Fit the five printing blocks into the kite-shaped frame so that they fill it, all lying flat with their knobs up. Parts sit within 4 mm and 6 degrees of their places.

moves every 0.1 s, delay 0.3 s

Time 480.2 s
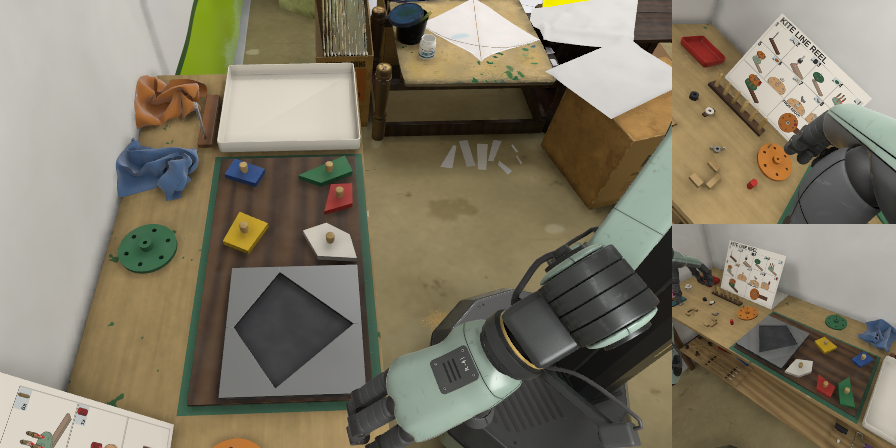C554 R524649286500600500403500474115t519487648i527625649m505626650r484626645e590657339

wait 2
Ri501500500m501500500r500488501
Ri502500500m502500500r500451492
Ri503500500m502500500r502430465
Rm502500500r503440438
Rr504471444
hold
Rr500500491
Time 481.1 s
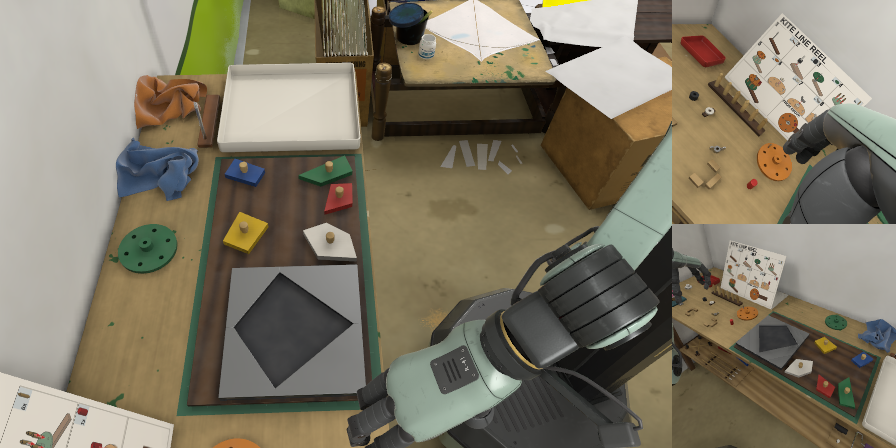C554 R524649286500600500403500474115t519487648i529625649m507626650r483577636e590657339

Ri500499500r500500498
R499500503t500504501i500494501m500496500
R499501509500499500500t500507501i500491501m500493500
R498503518500497500500t500510501i500489500m500490500
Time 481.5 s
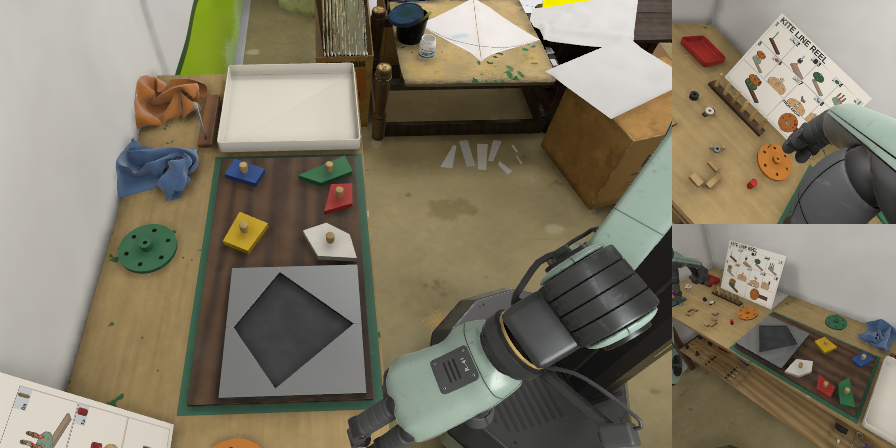C554 R524649286500600500403500474115t519487647i530625649m508626650r487548581e590657339

R496505527500496500500t500510500i500489500m500489500
R494508537500494500500t500510500i500490500m500489500
R492511544500493500500t500510500i500490500m500489500
R492513548500493500500t500511500i500489500m500489500
